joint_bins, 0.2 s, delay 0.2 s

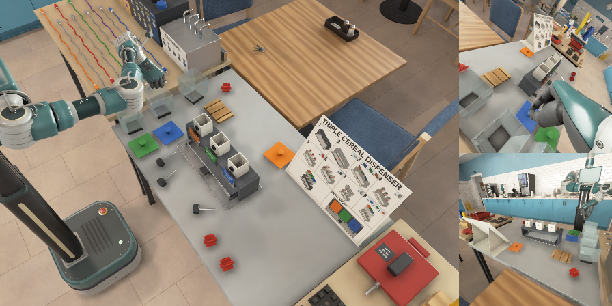R joints 75 0 -90 69 48 -110 143, 589 57 229, 13 4 -99, 27 -96 -1, 0, tips 15 40 124, 17 51 126, 6 43 68, -10 41 61, -21 40 55. Torso joints 791. Base. Camera 164 -1031 1320, 34 47 -82, 81 -59 0

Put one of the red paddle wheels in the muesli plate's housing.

125 151 123 150 131 123 140 7 128 127 128 128 129 127 128 128 128 128 128 129 128 128 129 129 128 128 128
